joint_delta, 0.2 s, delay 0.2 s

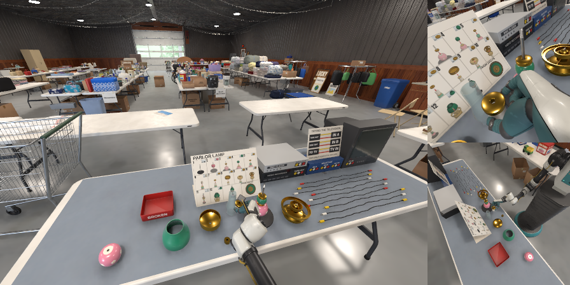R joints 3 14 90 -24 -44 109, 539 -379 877, 74 20 -65, 26 -97 0, 19, tips 15 22 124, 15 67 125, 7 45 63, -10 42 56, -22 42 51. Torso joints 399. Base. Camera 80 -41 1530, 81 -35 -47, -40 -92 0

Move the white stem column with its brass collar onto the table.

R513448310306646676485t501516496i503483495m500500500r500500500l501499501 B500500500
